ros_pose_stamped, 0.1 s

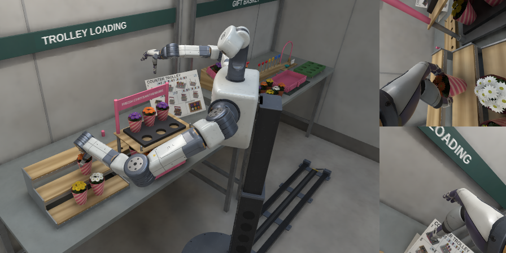R 579 -480 425, 37 -21 -91, 78 -45 43, 96, tips 15 -12 123, 21 106 124, 4 106 125, -13 107 122, -28 104 102. L 693 153 171, 42 3 -91, -7 100 0, 63, tips 16 -8 125, 23 -86 126, 6 -86 125, -10 -40 60, -21 -40 55. Base. Camera 18 1227 1132, 14 -83 -53, -98 -20 6
right_pose: {position: {x: 0.5790, y: -0.4799, z: 0.4250}, orientation: {x: 0.845, y: 0.488, z: 0.108, w: 0.189}}
right_gripper: {position: 0.0960}
right_thumb: {thumb_x: 0.0150, thumb_y: -0.0120, thumb_z: 0.1231}
right_index: {index_x: 0.0211, index_y: 0.1057, index_z: 0.1242}
right_middle: {middle_x: 0.0040, middle_y: 0.1062, middle_z: 0.1253}
right_ring: {ring_x: -0.0125, ring_y: 0.1067, ring_z: 0.1216}
right_little: {little_x: -0.0281, little_y: 0.1044, little_z: 0.1022}
left_pose: {position: {x: 0.6929, y: 0.1533, z: 0.1707}, orientation: {x: -0.034, y: 0.976, z: 0.008, w: 0.216}}
left_gripper: {position: 0.0627}
left_thumb: {thumb_x: 0.0156, thumb_y: -0.0084, thumb_z: 0.1245}
left_index: {index_x: 0.0234, index_y: -0.0857, index_z: 0.1258}
left_middle: {middle_x: 0.0064, middle_y: -0.0865, middle_z: 0.1252}
left_ring: {ring_x: -0.0099, ring_y: -0.0400, ring_z: 0.0604}
left_little: {little_x: -0.0211, little_y: -0.0397, little_z: 0.0549}
base: {forward: 0.0000, left: 0.0000, turn_left: 0.000}

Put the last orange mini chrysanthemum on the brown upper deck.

right_pose: {position: {x: 0.5788, y: -0.4799, z: 0.4251}, orientation: {x: 0.845, y: 0.488, z: 0.108, w: 0.189}}
left_pose: {position: {x: 0.6925, y: 0.1531, z: 0.1782}, orientation: {x: -0.034, y: 0.976, z: 0.008, w: 0.216}}
left_gripper: {position: 0.0477}
left_thumb: {thumb_x: 0.0156, thumb_y: -0.0221, thumb_z: 0.1235}
left_index: {index_x: 0.0227, index_y: -0.0798, index_z: 0.1257}
left_middle: {middle_x: 0.0063, middle_y: -0.0774, middle_z: 0.1242}
left_ring: {ring_x: -0.0099, ring_y: -0.0402, ring_z: 0.0587}
left_little: {little_x: -0.0209, little_y: -0.0397, little_z: 0.0536}
base: {forward: 0.0000, left: -0.0001, turn_left: 0.000}
